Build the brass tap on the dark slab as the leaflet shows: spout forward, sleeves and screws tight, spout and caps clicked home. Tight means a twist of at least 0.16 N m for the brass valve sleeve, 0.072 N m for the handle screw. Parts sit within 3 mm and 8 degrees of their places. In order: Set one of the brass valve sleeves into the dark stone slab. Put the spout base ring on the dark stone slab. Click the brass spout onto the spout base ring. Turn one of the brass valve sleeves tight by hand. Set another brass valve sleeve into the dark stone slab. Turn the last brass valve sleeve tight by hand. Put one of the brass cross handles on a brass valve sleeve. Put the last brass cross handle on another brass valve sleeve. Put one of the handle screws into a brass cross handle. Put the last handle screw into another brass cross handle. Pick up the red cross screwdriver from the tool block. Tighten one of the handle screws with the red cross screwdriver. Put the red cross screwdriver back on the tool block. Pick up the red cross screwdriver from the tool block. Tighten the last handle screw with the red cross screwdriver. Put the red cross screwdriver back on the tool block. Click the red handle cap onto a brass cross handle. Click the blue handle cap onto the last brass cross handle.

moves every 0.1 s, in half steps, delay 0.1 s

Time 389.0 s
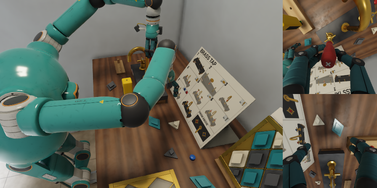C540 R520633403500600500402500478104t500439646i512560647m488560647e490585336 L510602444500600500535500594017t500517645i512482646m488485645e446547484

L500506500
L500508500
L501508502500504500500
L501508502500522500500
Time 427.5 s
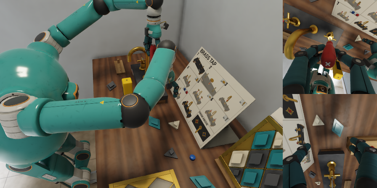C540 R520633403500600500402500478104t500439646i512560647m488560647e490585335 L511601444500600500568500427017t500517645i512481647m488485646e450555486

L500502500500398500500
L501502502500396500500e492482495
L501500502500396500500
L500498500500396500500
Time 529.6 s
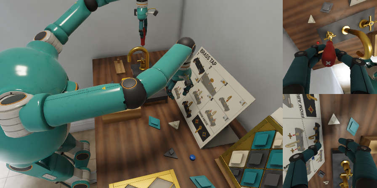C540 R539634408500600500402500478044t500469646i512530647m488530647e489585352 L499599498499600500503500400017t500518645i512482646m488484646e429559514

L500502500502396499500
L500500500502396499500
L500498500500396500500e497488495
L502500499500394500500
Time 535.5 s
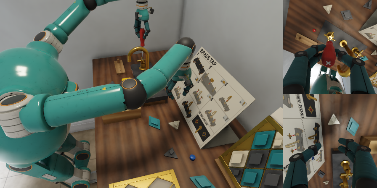C540 R538634407500600500402500478044t500469646i512530647m488530647e489585352 L499601498500600500547500412017t500517645i512482646m488484646e428559515

L498508501500608500500e500506504
L499508503498608501500
L501508502498606501500
L502508499500606500500
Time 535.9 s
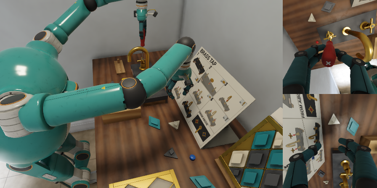C540 R538634407500600500402500478044t500469646i512530647m488530647e489585352 L499601498500600500470500405017t500517645i512482646m488484646e428561515

L502508499500606500500e503506501
L500508500501606502500
L500508500501606502500
L501508502498602501500
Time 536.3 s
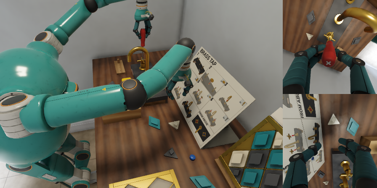C540 R539634407500600500402500478044t500469646i512530647m488530647e489585352 L499601498500600500411500455017t500518645i512482646m488484646e429562516

L501508502498584501500
L501506502499562503500
L500506500501534502500
L500506500500512500500
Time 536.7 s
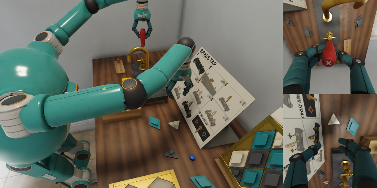C540 R539634407500600500402500478044t500469646i512530647m488530647e489585352 L499601498500600500400500500017t500518645i512482646m488484646e430564516

hold
hold
L501504502
L501500502e501492497
L500496500
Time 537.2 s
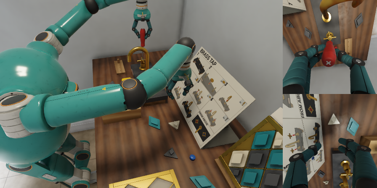C540 R539634407500600500402500478044t500469646i512530647m488530647e489585352 L499601498500600500400500501017t500518645i512482646m488484646e429563516

L499492498
L499494498
L500492500500498500500
L502496499500478500500
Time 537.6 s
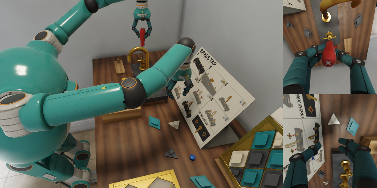C540 R539634407500600500402500478044t500469646i512530647m488530647e489585352 L499600498499600500400499500017t500518645i512482646m488484646e429562515

L502498499500454500500
L503500501500428500500
L503500501500408500500
L503500501501398502500e499490494
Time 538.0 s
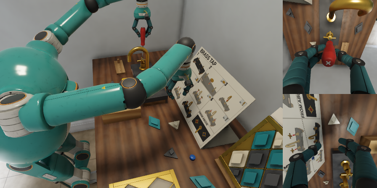C540 R539634407500600500402500478044t500469646i512530647m488530647e489585352 L499599498499600500409499459017t500518645i512482646m488484646e430562515

L501500502501396502500
L500500500502396499500
L499496498502394499500
L500502500500394500500
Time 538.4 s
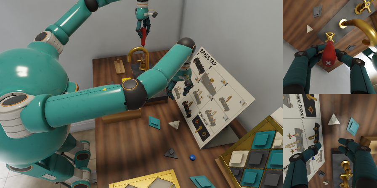C540 R539633407500600500402500478044t500469646i512530647m488530647e489585352 L499599498500600500464500407017t500518645i512482646m488484646e429560514

L502500499500396500500e498488497
L500500500500394500500
L500498500500396500500
L499504503501396502500
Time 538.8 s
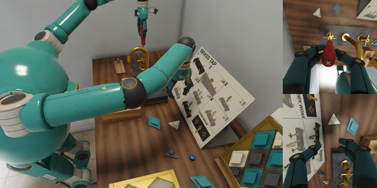C540 R539633407500600500402500478044t500469646i512530647m488530647e489585352 L499599498500600500541500409017t500518645i512482646m488484646e429558514

L500500500503394501500
L500500500502394499500e495488496
L500500500500396500500
L498498501500396500500
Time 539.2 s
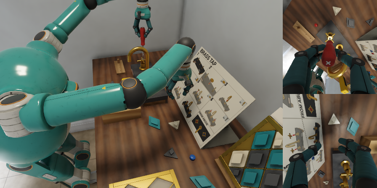C540 R539634407500600500402500478044t500469646i512530647m488530647e489586352 L499600498500600500594500466017t500518645i512482646m488484646e428557513

L500498500500394500500
L501502502500394500500e497488495
L502500499501396502500
L501498497501394502500
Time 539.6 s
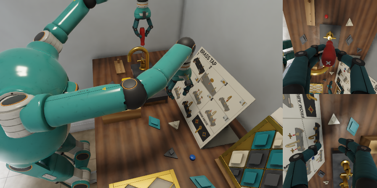C540 R539634408500600500402500478044t500469646i512530647m488530647e489585352 L499599498500600500591501542017t500518645i512482646m488484646e428554512

L502498499502394499500
L500500500502396499500
L498500501500396500500e495486496
L500500500500394500500
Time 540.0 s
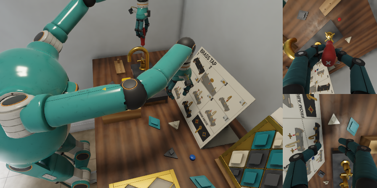C540 R539634407500600500402500478044t500469646i512530647m488530647e489585352 L500599498500600500533500594017t500518645i512482646m488484646e427552511

L500500500500394500500
L500504500501394502500
L499498498500398500500
L499498498500416500500
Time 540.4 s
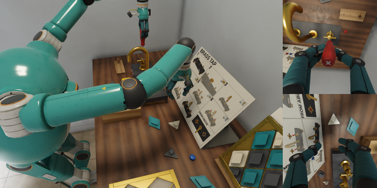C540 R539634407500600500402500478044t500469646i512530647m488530647e489585352 L500600498499600500456500590017t500518645i512482646m488484646e427550510

L498500501500442500500
L500500500500468500500e497492495
hold
hold
